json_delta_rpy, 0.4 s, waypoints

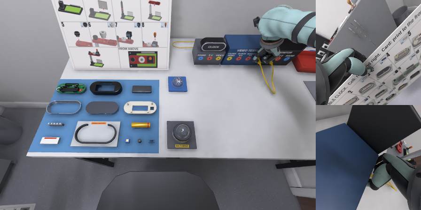R 621 -428 832, 6 15 -99, -7 -99 -16, 1, tips 14 29 90, 16 47 91, 5 38 53. L -127 631 732, -1 -1 -100, -1 -100 1, 0, tips 13 -38 103, 16 -48 104, 2 -47 105. Base. Head 0 49. Camera 179 0 1266, 48 0 -88, 0 -100 0

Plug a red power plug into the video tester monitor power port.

{"right": {"position": {"x": -0.3, "y": 0.3, "z": 0.5}, "rotation": {"roll": 0.0, "pitch": 0.1, "yaw": 0.0}, "grip": 0.00, "thumb": {"thumb_x": 3.5, "thumb_y": 14.6, "thumb_z": -7.1}, "index": {"index_x": 2.4, "index_y": -14.8, "index_z": -10.1}, "middle": {"middle_x": 0.0, "middle_y": 0.1, "middle_z": 0.0}}, "left": {"position": {"x": 0.0, "y": 0.0, "z": 0.9}, "thumb": {"thumb_x": 1.0, "thumb_y": -25.0, "thumb_z": -14.0}, "index": {"index_x": 0.3, "index_y": 19.4, "index_z": -10.4}, "middle": {"middle_x": 1.1, "middle_y": 7.7, "middle_z": -4.0}}, "base": {"forward": -0.2, "left": 0.1, "turn_left": 0.0}}
